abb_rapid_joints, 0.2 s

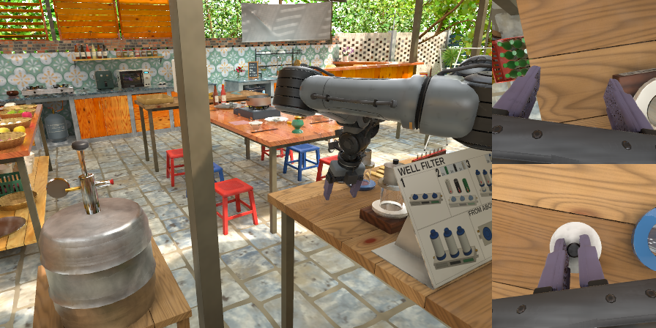R joints 94 3 -123 56 -44 7 -52, 691 -17 898, 36 17 -92, 41 -91 0, 16. L joints 94 32 -110 105 -61 -18 -34, 527 119 906, 33 -9 -94, -25 -97 0, 80. Torso joints 412. Base. Camera -286 798 1354, 87 -38 -32, -41 -91 -3
T_ROB_R: MoveAbsJ [94.0,2.6,-122.6,56.3,-44.5,7.1,-51.7], vmax, fine, tool0;
T_ROB_R: g_MoveTo 16.4;
T_ROB_L: MoveAbsJ [94.3,31.6,-110.0,104.7,-60.8,-17.8,-34.2], vmax, fine, tool0;
T_ROB_L: g_MoveTo 80.1;
Set_torso [412.3];
Set_base [0.0,0.0,0.0];

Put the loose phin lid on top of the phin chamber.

T_ROB_R: MoveAbsJ [97.7,6.5,-121.1,60.5,-47.4,6.9,-49.9], vmax, fine, tool0;
T_ROB_R: g_MoveTo 9.5;
